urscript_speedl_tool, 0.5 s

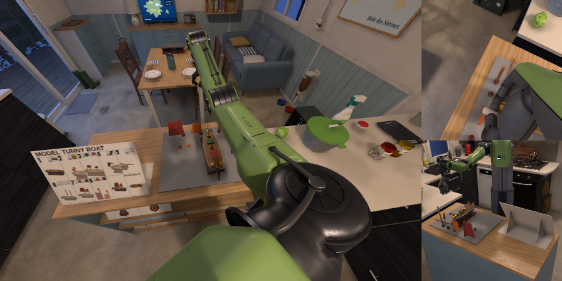R -70 403 673, -55 83 13, 83 54 10, 0, tips 18 35 107, 19 55 107, 6 45 64, -10 42 57. Base. Head -37 52. Camera 758, 0 79 62, 100 0 0

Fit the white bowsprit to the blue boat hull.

speedl(in_tool([-0.016, 0.054, 0.083, 0.00, 0.00, 0.00]), a=5)
rq_move(255)
set_thumb([0.000, 0.000, 0.000])
set_index([0.000, 0.000, 0.000])
set_middle([0.000, 0.000, 0.000])
set_ring([0.000, 0.000, 0.000])
set_base([0.000, 0.000, 0.000])
set_head([0.00, 0.00])
